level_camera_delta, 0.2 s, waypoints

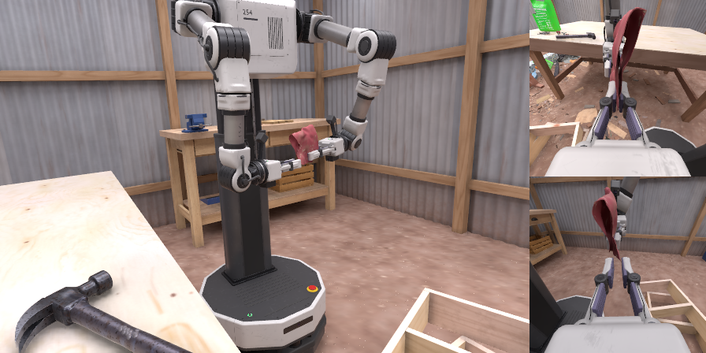R 78 176 942, 76 0 65, 65 -4 -76, 13. L 136 164 1006, -75 14 -65, -65 0 76, 2. Camera 1035, -1 22 98, 100 6 0

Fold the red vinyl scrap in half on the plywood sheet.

R510501509500500500500 L500500500500500500499
